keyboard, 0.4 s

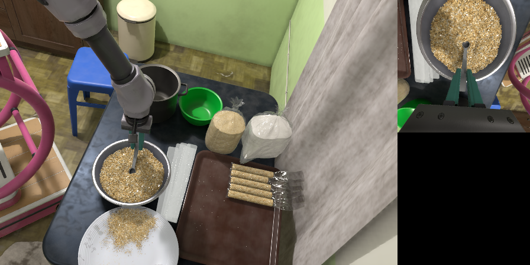R -67 925 631, 0 100 1, -99 0 11, 14. Camera 1740, 11 79 60, 99 -13 0

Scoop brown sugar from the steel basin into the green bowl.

> a3 f25 s22 k12 j1 x13
